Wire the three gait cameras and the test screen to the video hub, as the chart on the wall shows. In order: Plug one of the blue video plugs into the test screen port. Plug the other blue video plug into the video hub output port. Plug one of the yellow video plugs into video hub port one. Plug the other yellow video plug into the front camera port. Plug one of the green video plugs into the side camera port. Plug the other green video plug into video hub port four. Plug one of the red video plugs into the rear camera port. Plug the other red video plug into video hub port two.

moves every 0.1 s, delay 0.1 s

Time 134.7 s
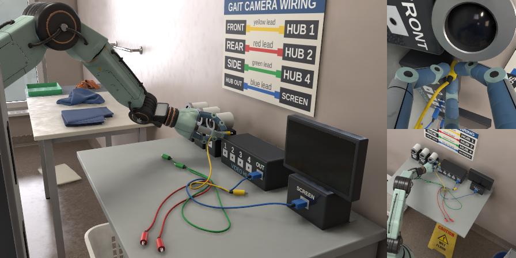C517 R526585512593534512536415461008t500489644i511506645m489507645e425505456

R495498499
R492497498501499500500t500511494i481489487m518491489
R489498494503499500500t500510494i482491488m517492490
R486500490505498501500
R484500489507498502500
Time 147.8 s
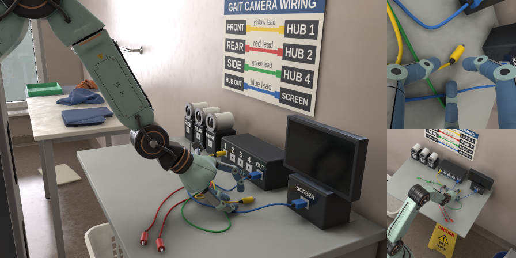C517 R528602442573564521558457430035t500474647i522513646m478513647e435490418

hold
hold
hold
R501500500501499500500t500505500i496498500m504498500
R503499500501498500500
R504499500501498500500t500505500i496498500m504498500
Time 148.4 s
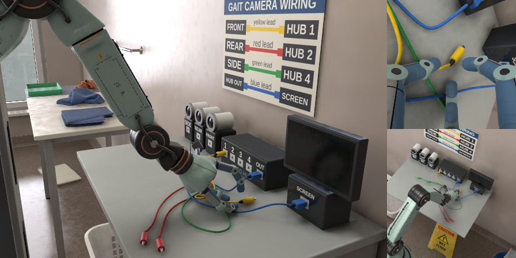C517 R528602442573564523558458431031t500477647i521512647m480512647e435490417

R505499501502497500500t500503499i497498499m504498499
R507500502503496500500t500509496i489493495m511493495
R509500502503496500500t500503499i496498499m504498499
R510500503503497500500t500506498i493496497m507496497
R510501505502498499500t500495502i505503503m495503503
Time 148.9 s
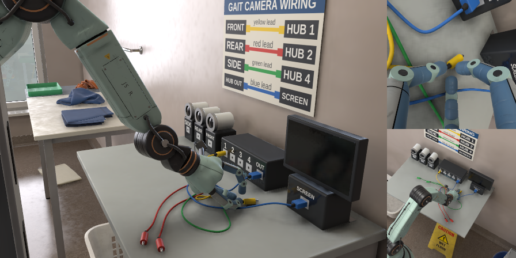C517 R532602443572563530562461433013t500485645i512507644m488507644e437492416

R509501505
R508501504500500499500t500495502
R505502502
R502504501
R501503500
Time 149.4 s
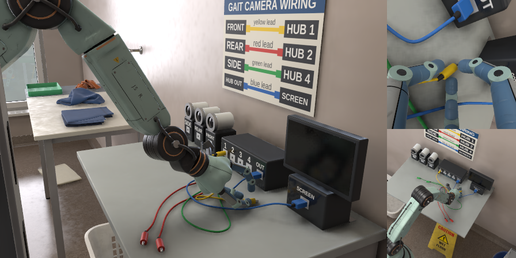C517 R536603445572562531563461433022t500480647i517510647m484509647e440494416

R501502500
hold
R500501500
hold
hold
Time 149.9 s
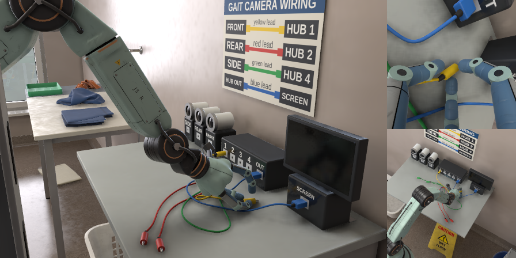C517 R536603445572562531563461433022t500481646i517510647m484509647e440495416

R500501500500502500500m499500500
R501501500500504500500
R502500501500507500500
R502500501500510500500
R502500501500512499500
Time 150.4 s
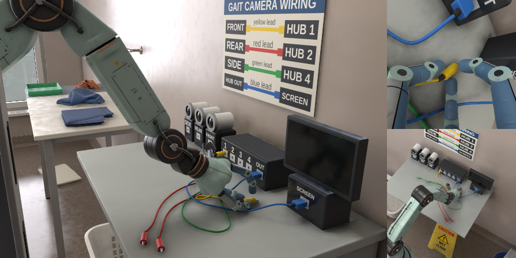C517 R536604445574562525557461428022t500481646i517510647m483510647e439495419

R502501502500512499500t500499501
R501501501500509500500
R500501501500506501500
hold
hold
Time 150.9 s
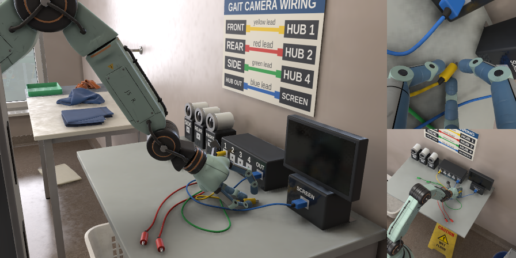C517 R537604445577562513545461419022t500482646i517510647m483510647e439495422

Rt500498501
Rt500497501
Rt500503500i496497500m504498500
Rt500503499i496497498m504497498
Rt500505498i493496497m507496497
Rt500505498i494497497m506496497
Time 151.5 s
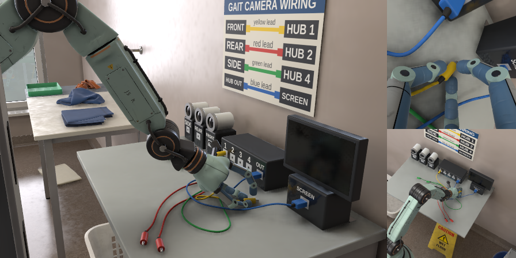C517 R537604445577562513545461420014t500484646i513507645m487508646e439495422

Rt500503499i498499499m503498499
hold
hold
R500498500
R500496500
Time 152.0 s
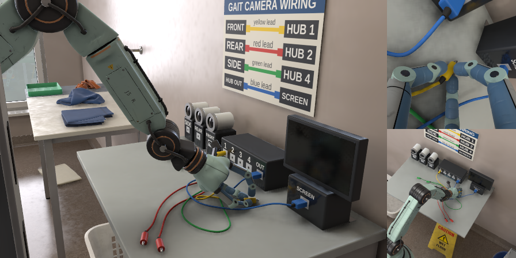C517 R537604445577562513545461420012t500485646i510506644m488508646e438495422

R501492501
R501489503
R501486504
R502484503501500499500
R503484503503498499500
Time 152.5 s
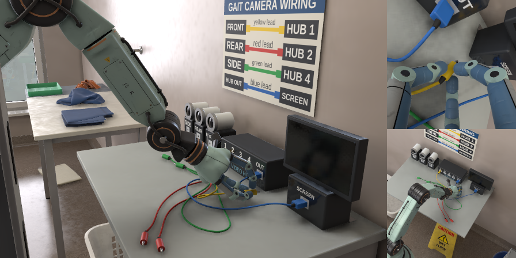C517 R538597447578561513544461419012t500485646i510506644m488508646e436492422

R504486503505497499500
R505487504508495499500
R505489504511494499500
R506489504513493499500
R506490506514492499500
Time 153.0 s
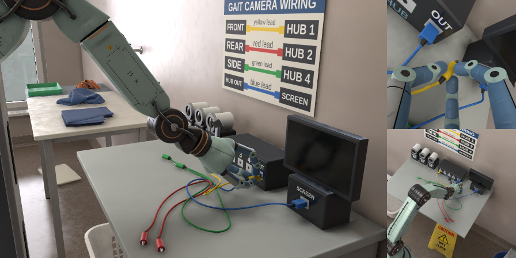C517 R540590449577556530551474418012t500485646i510506644m488508646e435490418

R506490506514492499500
R507490505514492499500i499500500m503497498
R507490506513492500500i500500501m502497499
R508490506513493501500i499500500
R511491507513493502500i500499500
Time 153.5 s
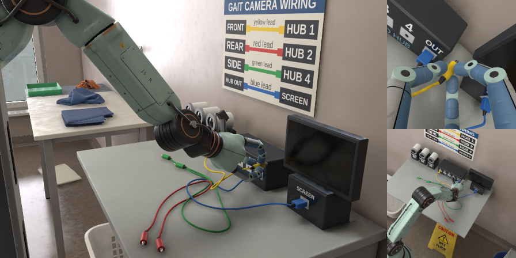C517 R544584453571546553562493422012t500485646i510506645m488508646e439493413

R514491507513493502500
R514494508511495501500
R513496507508498500500
R512500507505499499500
R510502506503500498500
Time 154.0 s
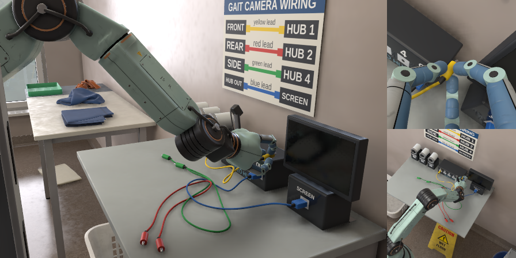C517 R551581458566537565568508427012t500485646i510505645m488508646e445500411

R506503503502501498500
R503503501501502498500
hold
hold
R500500500
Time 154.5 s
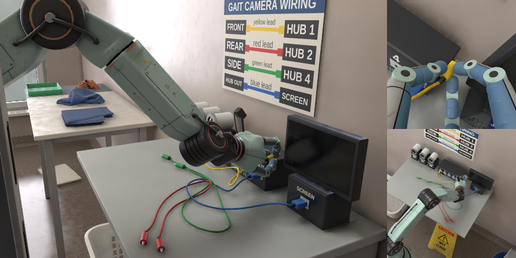C517 R553583458568534565567507426012t500485646i510505645m488508646e447502412

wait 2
R500501501
R499502502
R499502502
R499502502
hold
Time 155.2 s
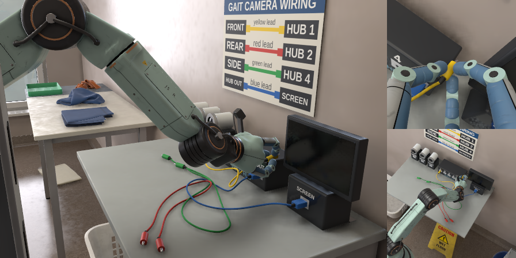C517 R552583459568534565567507426012t500485646i510505645m488508646e447502412

hold
hold
R499501501t500501500m500498500
Rt500501500m499500500
R499502501t500500499m499500500
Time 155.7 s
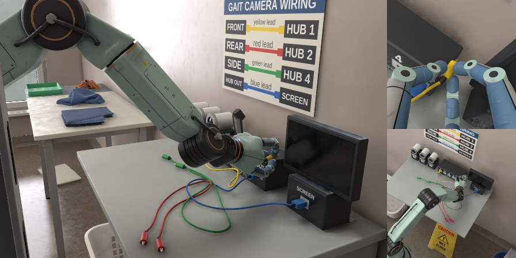C517 R552584460568534565567507426012t500484646i510505645m489509646e447502412

R498503502t500500499
R499504502
R500504502t500501500
R500504501
hold
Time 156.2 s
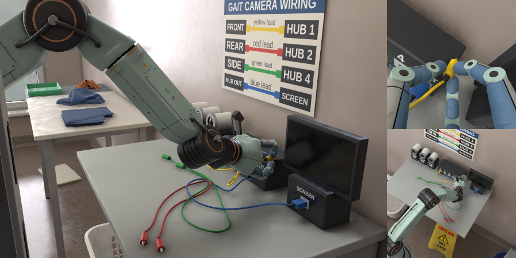C517 R552585460568534565567507426013t500484646i511506645m488509646e447503413

R500501501
R500501501
Rt500502499
Rm500499500
Rt500501500i500501500m500498500
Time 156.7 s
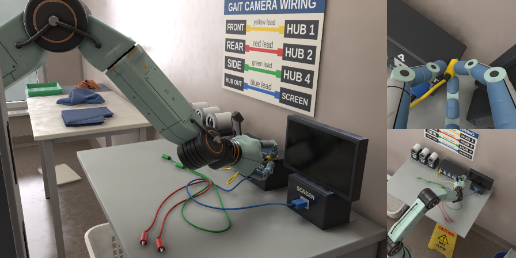C517 R552585461568534565567507426013t500484646i512506645m488509646e447503413

Rt500506498i494497497m506494497
Rt500511495i486493493m513490492
Rt500517491i479488486m520486486
Rt500518489i478487483m520485484
Rt500520488i476486481m521484482
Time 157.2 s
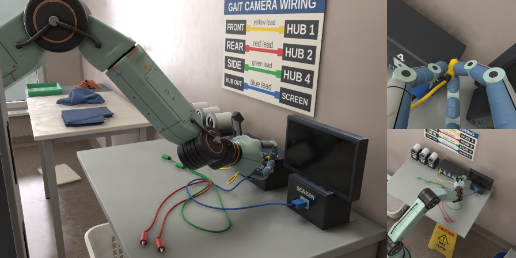C517 R552585460568534565567507426008t500486645i510505644m492508644e447503413

Rm520484483
Rt500519489
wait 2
R499499499
R497497497
R493496495498500499500
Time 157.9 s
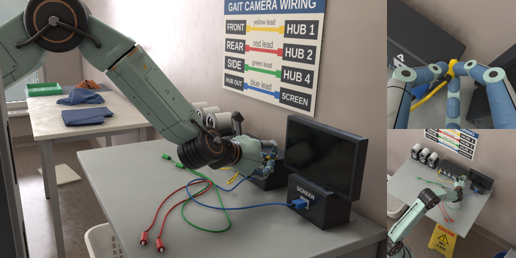C517 R551585460568534565567507426008t500487645i510505644m492508644e447503413

R488495495497501498500t500514493i483489488m513487490
R479496497493503495500t500513493i484490489m512488491
R472497500488505491500
R473499505487505491500t500515492i483489488m514488490
R479500510489504493500t500517491i480488486m516487488
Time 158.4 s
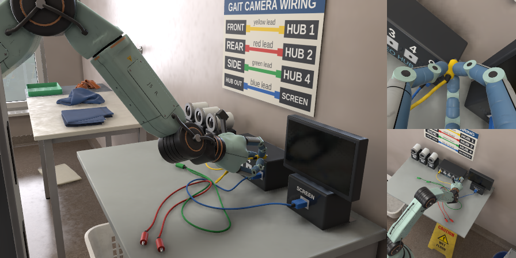C517 R541583458575535556563491423008t500486645i510505644m492508644e439493415

R483501515490504494500t500516491i482489487m515487489
R483502519490503494500t500514493i484490489m512489491
R481502522490503495500
R481502525491503496500
R481503527492502496500
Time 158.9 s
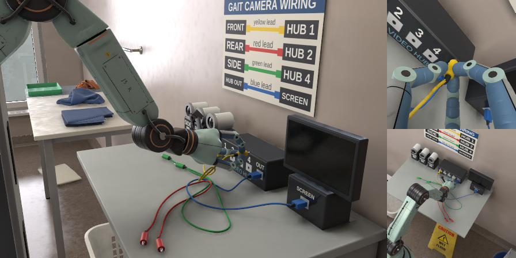C517 R531584467582536545556470423008t500486646i509505644m492508644e433490424

R482503528493501497500
R484502527494501498500
R485503525496501498500
R486504526497500498500
R487504527497500499500
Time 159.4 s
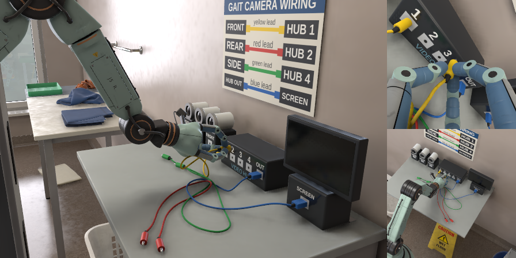C517 R522586482585536539552459425008t500486646i509505644m492508644e428490434

R487503529498500499500
R487502530498500499500
R487502529498500499500t501514492i485489489
R487502528498500499500
R489503528498500499500
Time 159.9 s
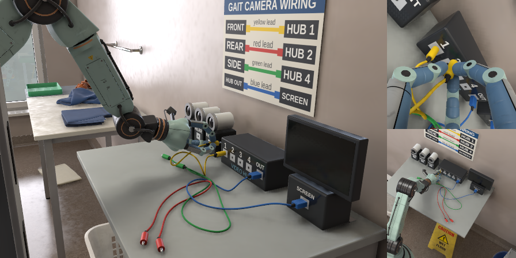C517 R515587497585536538551454427008t500486646i510504644m492508644e425492442

R489504527
R490505526499500499500
R491505524t501515492m511489492
R492506523
R493507521
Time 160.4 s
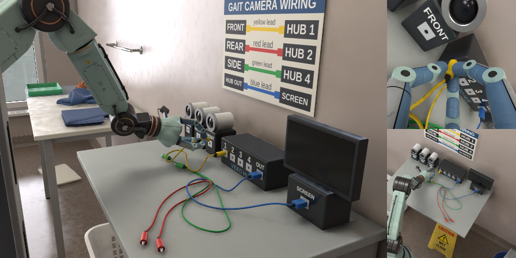C517 R509589511586535537550452428008t500486645i510504644m492507644e422497451

R495511520
R497513518
R499515515499499500500
R501515512
R502511507500500500500
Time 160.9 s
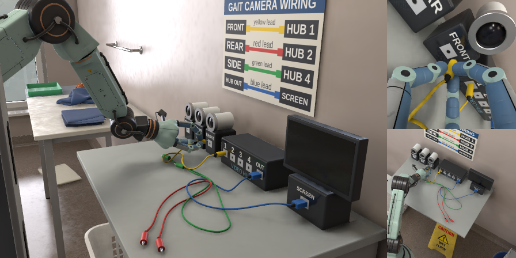C517 R507596521586536537551451429008t500486645i510504644m492507644e423504457

R501508505
hold
hold
hold
hold
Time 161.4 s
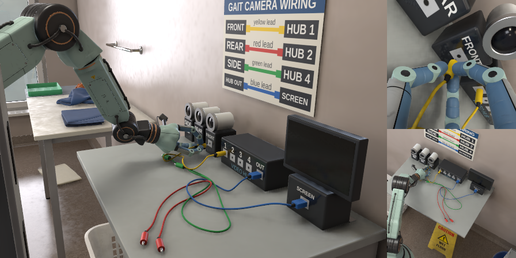C517 R508599522586536537551452429008t500486645i510504644m492507644e424506458

hold
R500499500
hold
R501498500t501515492i485489489m510488492
R503497500500499500500
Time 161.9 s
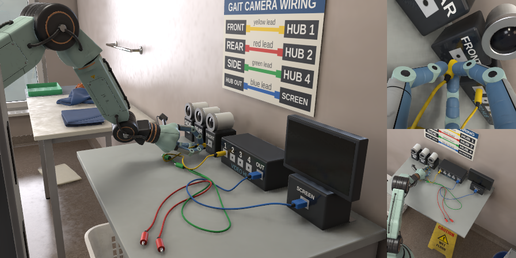C517 R508598522586536537551452429008t500486645i510504644m492507644e423506458

R503497501
R503497501
R503498502
R503499502
R502500501
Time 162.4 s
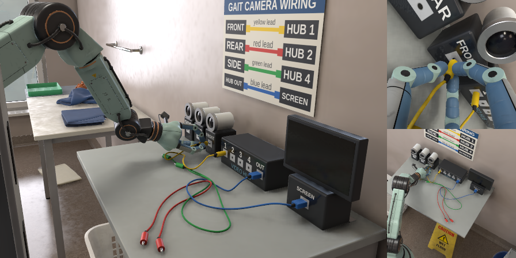C517 R510597523586536538551452429008t500486645i510504644m491507644e424506458

hold
R501500500
hold
Rt501516492m510489493
Rt501516492
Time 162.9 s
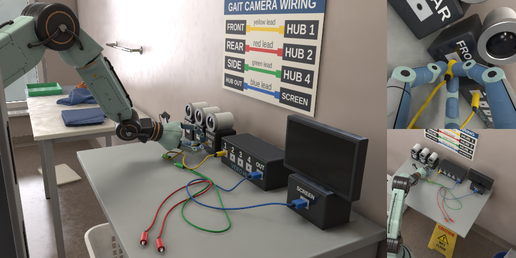C517 R510597523586536538551452429008t500485645i509504644m491507644e424506458

Rt501518489i483488487m513487490
Rt501520488i481487485m516486488
R501501501t501519489i483488487m514487490
Rt501516492i487490490m510489493
R502502500t501518490i484488488m513487491
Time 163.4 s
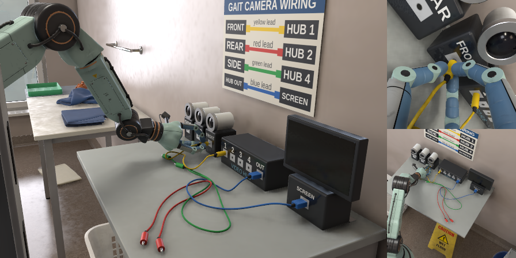C517 R510597523586536538551452429008t500486645i509503644m491507645e424506458

R503502500t501520488i482487485m516486488
R503502500t501522486i479486483m519484485
R503502501t501522486
R504503501t501522486
R505502501t501522486
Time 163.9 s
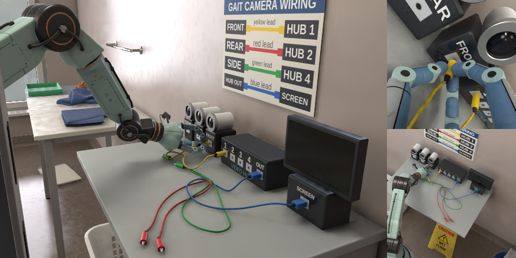C517 R511597523586535538551452429007t500486645i509503644m491507645e425507458

R505502502
R506503502t501522487m518484485
R506503502
R506503502t501521488
R507503503
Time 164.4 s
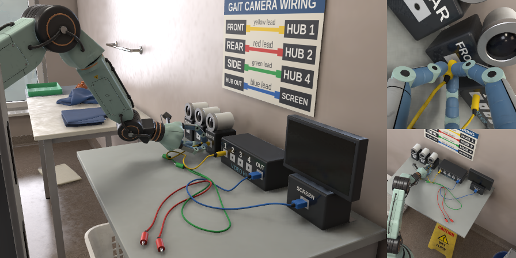C517 R511597524586535538551452429007t500486645i509503643m491507644e425507458

Rt501522487
R505502502
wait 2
R504502501
hold
R503502500
R501502499
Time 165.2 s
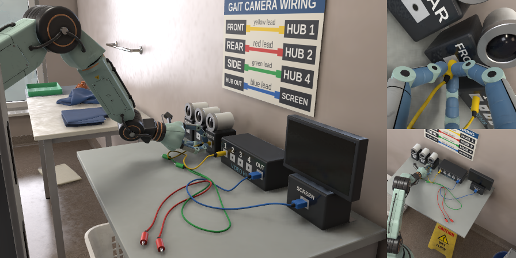C517 R512597524586535538551452429007t500486645i509503643m491507644e425507458

hold
R500502499
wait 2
Rt501512494i489493493m509491494
Rt500499500i499500500m501500500
Rt500498500i502501500m498501500
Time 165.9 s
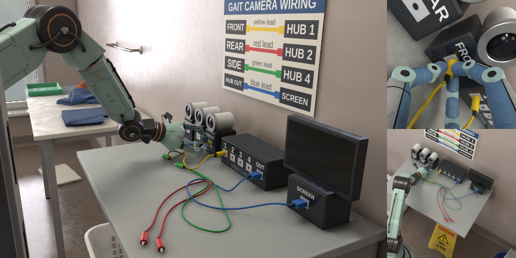C517 R512598524586535538551452429009t500484646i510503644m491507645e425507458

R500501500t500496500i503502500m496502500
Rt500495500i506504501m493503500
Rt500494500i508507502m492503501
Rt500497501i507506502
Rm496501501
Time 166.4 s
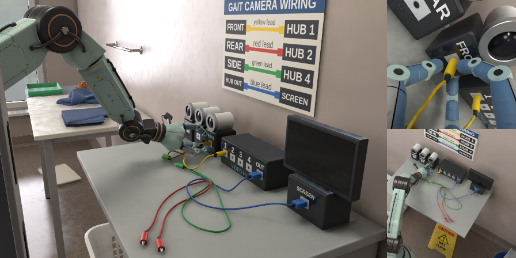C517 R512598524586536538551452429026t500477646i518510646m483511646e425507458

Ri501501501
hold
R499499500
R498498499
R496494498
R494489497499499501500i500501500
